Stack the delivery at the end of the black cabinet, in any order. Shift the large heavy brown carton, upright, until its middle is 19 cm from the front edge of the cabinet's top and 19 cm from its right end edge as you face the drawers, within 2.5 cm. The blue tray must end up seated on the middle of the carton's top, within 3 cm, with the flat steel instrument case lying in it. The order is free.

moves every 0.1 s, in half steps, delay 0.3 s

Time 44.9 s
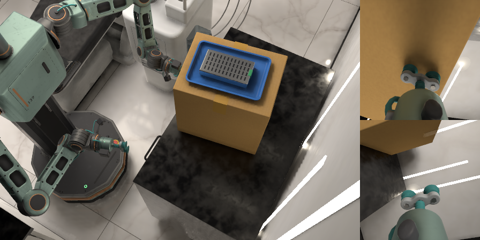C565 R439840381598501481501400500040e355846331 L502862469588500453547500588000e448810541

R563518583e547506579 L480500456498498499500e500534480
R569518578500496500500e549496573 L483500463498500499500e500528483
R574516571e553482563 L487500471498500499500e501522486
R574512554e549474551 L490500476e498516493
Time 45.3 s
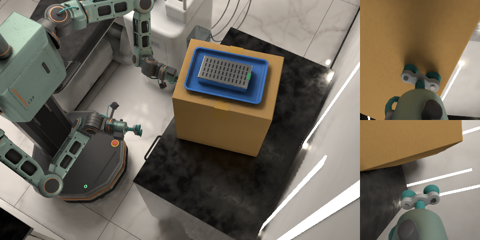C565 R451843400599500483500400500040e361859352 L497862461590501457543500590000e448818537

R570508536e539476538 L493500482e496510499
R553504516e523484522 L495500486e498504503
R535500503
R517498497 L495500489500504500500
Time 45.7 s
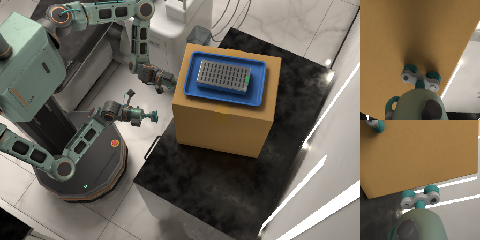C565 R465846414599500484500400500040e371857367 L495862457592500460540500592000e448824534

hold
hold
hold
R510500497500498500500 L499500492500500500530
